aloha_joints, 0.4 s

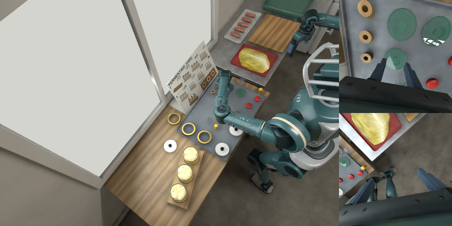R joints 100 73 -81 115 -79 105 -127, 379 -335 285, 0 0 -100, -17 -99 0, 110. L joints 74 20 -89 69 -102 81 -27, 541 99 51, 0 0 -100, -98 -21 0, 46. Torso joints 394. Base. Camera -50 750 1400, 47 -18 -87, -60 -78 -16
[1.300, 0.344, -1.551, 1.212, -1.787, 1.416, -0.474, 0.42, 1.742, 1.279, -1.414, 2.012, -1.385, 1.835, -2.209, 1.00, 0.394, 0.000, 0.000, 0.000]

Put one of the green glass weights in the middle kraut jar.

[1.273, 0.330, -1.562, 1.181, -1.801, 1.385, -0.484, 0.15, 1.742, 1.279, -1.414, 2.012, -1.385, 1.835, -2.209, 1.00, 0.394, 0.000, 0.000, 0.000]
